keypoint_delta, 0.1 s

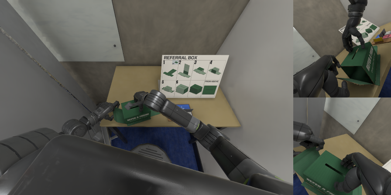R -51 514 295, -17 99 -3, -36 -3 93, 57, tips 15 11 124, 21 83 125, 4 83 125, -13 84 122, -28 86 109. L -182 534 263, 30 89 36, -44 46 -77, 28, tips 16 -17 107, 16 -77 107, 6 -43 74, -10 -40 66, -21 -39 59. Base. Head 14 55. Camera 1421, 0 82 57, 100 0 0

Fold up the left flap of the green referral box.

R502513499500501496497501505t499498500i500500499m500506501r500500500l500500500 L494502500504503481506504492t500501500i500499500m500500500r500500500l500500500 B500500500
